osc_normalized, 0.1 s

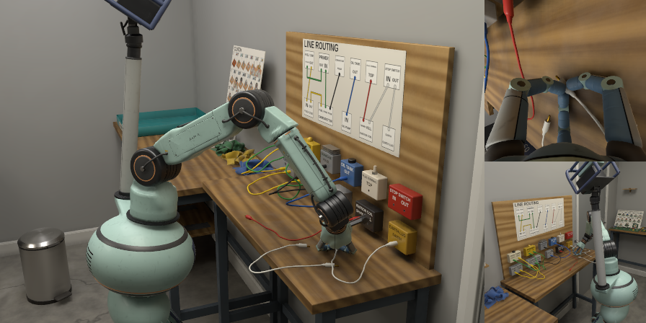R 449 -290 8, 37 54 -75, -44 -62 -66, 7, tips 0 -8 128, 13 4 132, -13 4 132. Base. Camera -290 -1508 714, 33 90 -29, 94 -35 -2

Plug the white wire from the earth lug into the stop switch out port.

[0.000, 0.001, 0.004, 0.031, -0.024, 0.000, 1.00, 0.000, 0.000, 0.000, 0.000, 0.000, 0.000, 0.000, 0.000, 0.000, 0.000, 0.000, 0.000]
